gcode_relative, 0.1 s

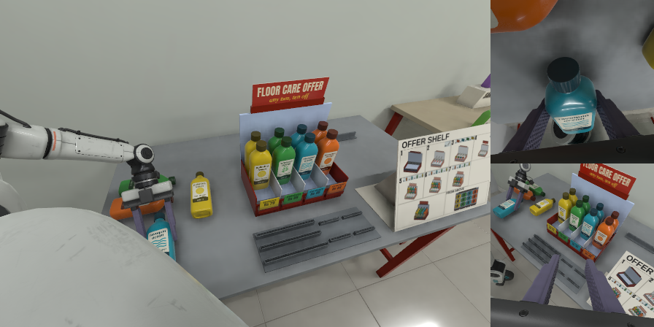R 573 -175 415, 7 74 -67, 99 -10 0, 44. L 210 414 38, -38 -56 -74, 83 -56 0, 70. Base. Head 36 42. Camera 138 50 592, 60 44 -67, 59 -81 0

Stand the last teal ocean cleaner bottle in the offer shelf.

T2 G91 G1 X8.7 Y-3.6 Z16.7 A0.8 B-0.7 C0.0 S60.2
